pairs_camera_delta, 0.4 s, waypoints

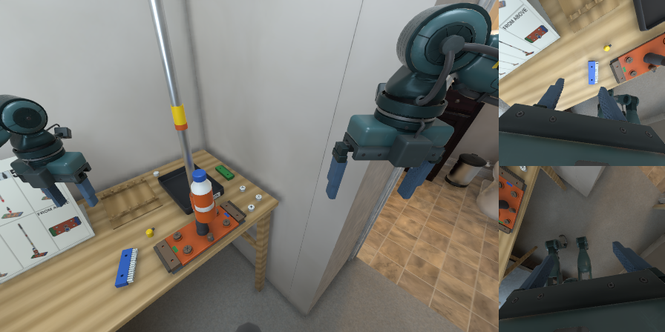R 195 39 338, 0 81 59, 100 0 0, 110. L -402 80 482, 0 81 59, 100 0 0, 65. Base. Head 0 36. Camera 580, 0 -81 -59

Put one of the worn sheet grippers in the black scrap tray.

R: position x=+0 y=+0 z=+0 rotation rx=-0.1 ry=+0.0 rz=+0.0 | L: position x=+0 y=+0 z=+0 rotation rx=+0.0 ry=-0.1 rz=-0.1 | base forward=+103 left=+32 turn_left=-10.5
